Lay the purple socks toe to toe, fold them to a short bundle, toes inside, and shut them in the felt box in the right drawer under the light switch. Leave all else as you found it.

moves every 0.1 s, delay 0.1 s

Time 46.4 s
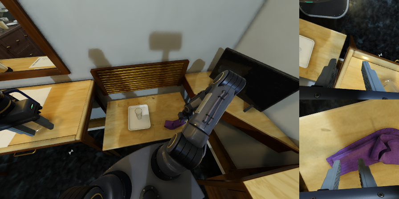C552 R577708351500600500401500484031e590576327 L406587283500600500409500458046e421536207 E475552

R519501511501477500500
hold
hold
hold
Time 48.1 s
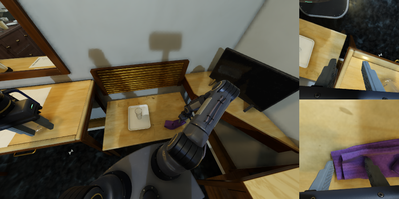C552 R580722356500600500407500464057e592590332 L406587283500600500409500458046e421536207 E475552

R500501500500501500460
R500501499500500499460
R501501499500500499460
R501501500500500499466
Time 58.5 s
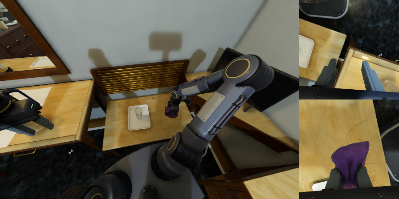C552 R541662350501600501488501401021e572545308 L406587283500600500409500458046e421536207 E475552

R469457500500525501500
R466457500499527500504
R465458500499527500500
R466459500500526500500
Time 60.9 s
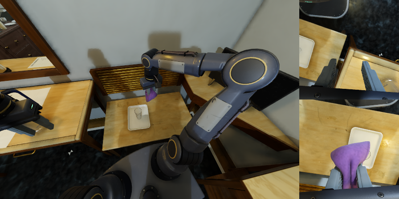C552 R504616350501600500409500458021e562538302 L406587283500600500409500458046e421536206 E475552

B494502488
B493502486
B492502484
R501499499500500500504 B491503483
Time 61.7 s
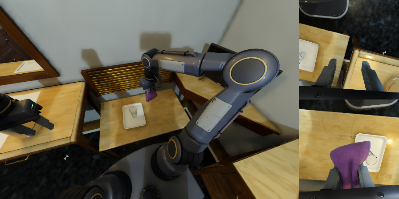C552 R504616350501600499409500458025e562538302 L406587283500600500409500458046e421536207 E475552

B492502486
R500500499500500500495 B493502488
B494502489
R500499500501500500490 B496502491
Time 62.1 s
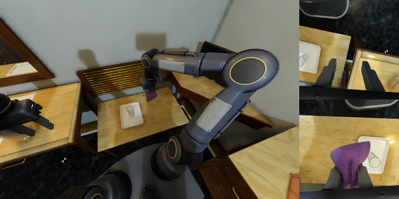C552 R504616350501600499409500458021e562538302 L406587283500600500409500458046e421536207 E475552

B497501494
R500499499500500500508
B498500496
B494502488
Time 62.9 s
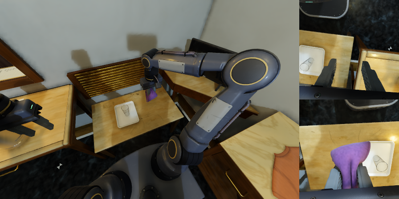C552 R504616350501600500409501458022e562538301 L406587282500600500409500458046e422536206 E475552

B467512437
B464514431
B460515425
B458516420
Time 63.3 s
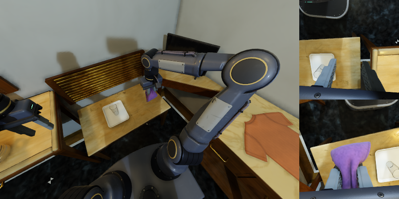C552 R504616350501600500409500458022e562538302 L406587283500600500409500458046e422536206 E475552

R501499499 B458516421
B458516421
B461515426
B462514428
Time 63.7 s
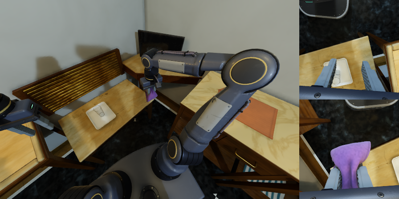C552 R504616350501600500409500458022e562538302 L406587283500600500409500458046e421536207 E475552

B466512437
B470511445
B475509453
B481507463
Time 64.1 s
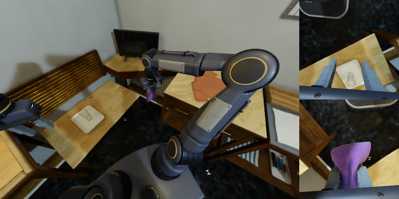C552 R504616350501600500409500458022e562538303 L406587283500600500409500458046e421536207 E475552

B487504475
B493502488
B497500493
B496497490
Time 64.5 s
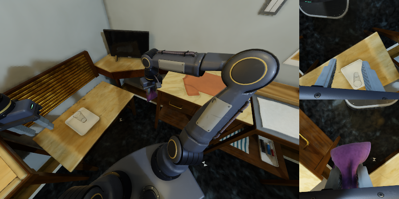C552 R504616350501600500409501458022e562538302 L406587283500600500409500458046e421536207 E475552

B491493480
B485490469
B480487459
B476484450
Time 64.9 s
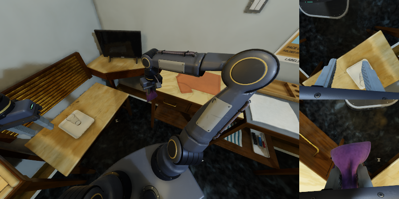C552 R504616350501600500409501458022e563538302 L406587283500600500409500458046e422536206 E475552

B473482443
B469481436
B466480429
B464478424
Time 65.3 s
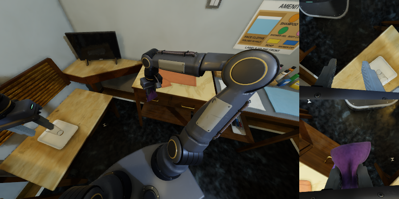C552 R504616350501600500409501458022e562538302 L406587283500600500409500458046e422536206 E475552

B463477423
B461477421
B460476417
B461476419
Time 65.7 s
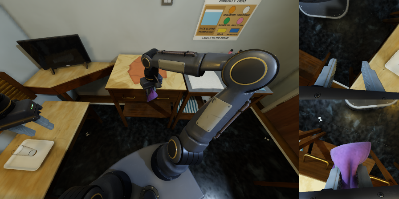C552 R504616350501600500409500458022e562538302 L406587283500600500409500458046e421536206 E475552

B462477421
B465479427
B467480431
B470481439
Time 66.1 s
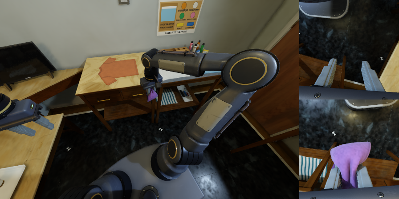C552 R504616350501600500409500458022e562538302 L406587283500600500409500458046e421536207 E475552

B474483445
B478486454
B483489463
B487492473
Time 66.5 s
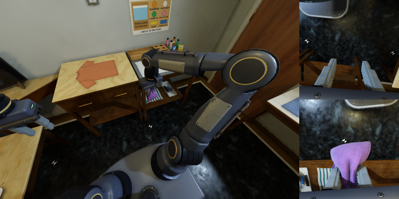C552 R504616350500600500409500458022e562538302 L406587283500600500409500458046e421536207 E475552

B492495484
hold
hold
hold
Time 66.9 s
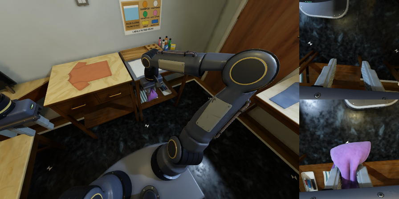C552 R504616350501600500409500458022e562538302 L406587283500600500409500458046e421536207 E475552

hold
hold
hold
R498498503 L504513516502508506494
R496496508 L507527534505516512500
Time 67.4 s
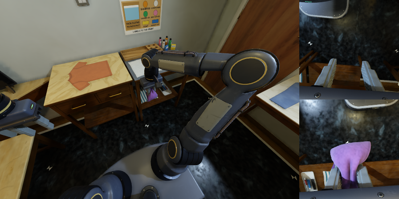C552 R503616351501600500409501458022e562538303 L406589286497600501408498461046e421536208 E475552

R496496511 L510533542506519515500
R496496509 L509531541506519515500
R495495509 L510532542506519515500
R495495510 L510532542506519515500
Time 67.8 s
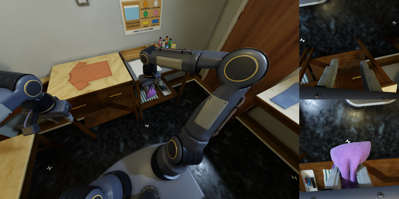C552 R501614355501600500409500458022e561540307 L410603303477597512403479487040e420534219 E475552

R496495510 L510532542507519516500
R496495509 L511531543507520516500
R495495509 L511530542506519515500
R495495510 L511531543506520515500
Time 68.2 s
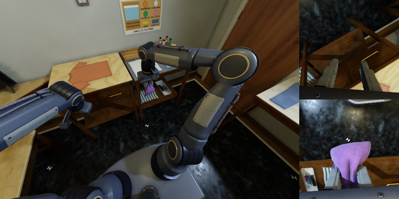C552 R499612360501600500409501458022e559541311 L414617322461588528410457511040e421533235 E475552

R495496510 L511531544507520515500
R495495510 L512531543507520515500
R495495509 L512530542506519515500
R495495509 L513530542506519515500
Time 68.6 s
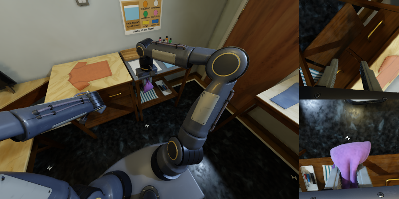C552 R497610364501600500409500458022e557543315 L418630340454575547428437530040e426536256 E475552

R496496509 L513531543506520515500
R496496509501500501500 L513530542506520514500
R495495509 L513529542506519514500
R495495510 L513529542507519515500
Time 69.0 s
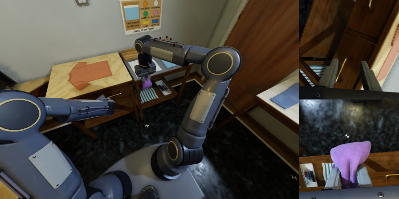C552 R495609369500600500409500458022e555545318 L424644359455561566454421541040e433545277 E475552

R495495510 L514530542507519515500
R495495508 L514528539506518513500
R497497504 L509516524504512508500
L503505508
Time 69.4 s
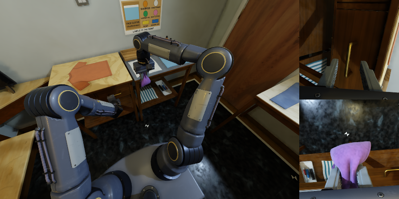C552 R493607372500600500409500458022e553546321 L429655374463548579479412543040e435558292 E475552

hold
hold
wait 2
L499498499
hold
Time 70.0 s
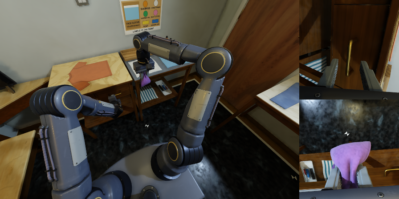C552 R493607372500600500409500458022e553546321 L429655374463547580480412543040e435558293 E475552

L500498499
hold
hold
hold
L500504510
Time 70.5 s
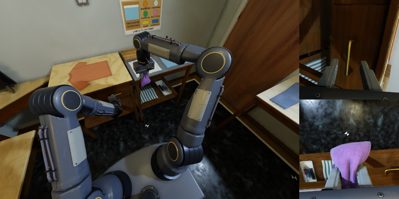C552 R493607372500600500409500458022e553546321 L429655374463547580480412543040e435558292 E475552

L501509520
L499511522
L498509518
L496507514
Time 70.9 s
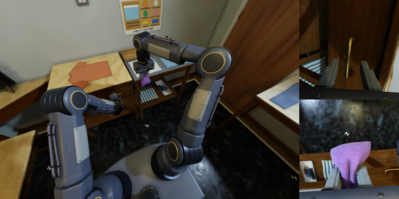C552 R493607372500600500409500458022e553546321 L428659383463547580480412543040e436564297 E475552

L495506512
L494506511
L494506510
L496503506
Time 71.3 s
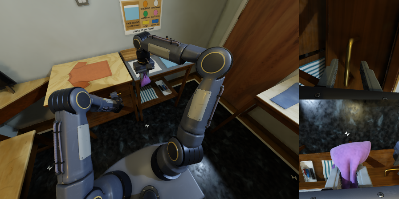C552 R493607372500600500409500458022e553546321 L426662388463547580480412543040e435569300 E475552

hold
L500499499
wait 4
L501499499
hold
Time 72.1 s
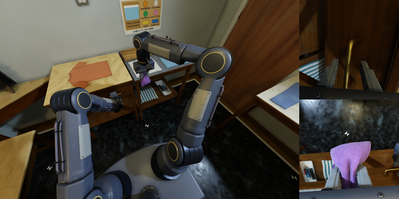C552 R493607372500600500409500458022e553546321 L426662389463547580480412543040e435569300 E475552

hold
hold
L499500499500499501460
hold
L500499499500500500500
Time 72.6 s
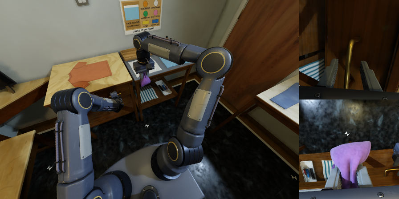C552 R493607372500600500409500458022e553546321 L426662389462547580480412543037e436569301 E475552

hold
hold
hold
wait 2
L501498496
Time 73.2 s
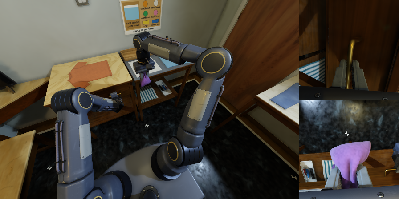C552 R493607372500600500409500458022e553546321 L426663388463547580480412543010e436569300 E475552

L504498490
L510498478e505492496
L516498465e508488493
L520498457e508487492
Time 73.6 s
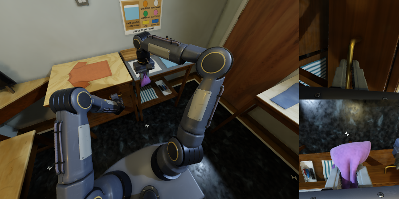C552 R493607372500600500409500458022e553546320 L430663380463547580480412543010e437566298 E475552

L520498455e509488493
L521498454e511489493
L521498454
L521498453
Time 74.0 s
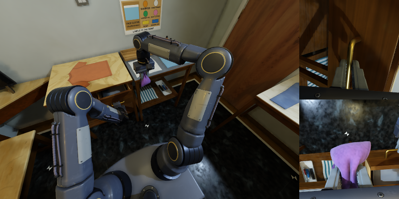C552 R493607372500600500409500458022e553546320 L439663361463547580480412542010e441561296 E475552

L522498453
L521498455
L521497454
L519497459
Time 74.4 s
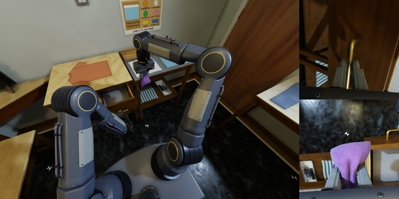C552 R493607372500600500409500458022e553546320 L448663341463547580480412543010e448560295 E475552

L515497467
L510497478
hold
L501497497
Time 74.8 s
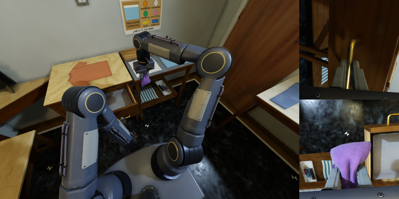C552 R493607372500600500409500458022e553546321 L452663332463547580480412543010e453560295 E475552

hold
hold
R479507498
R459515498
R450519498e468517526
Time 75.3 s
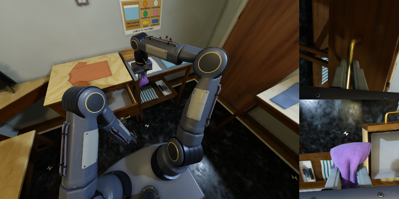C552 R487610372500600500409500458022e551547322 L452663332463548580480412543010e452560295 E475552

R453519497e468517523
R452519497500500500500
R451519497
R453518497
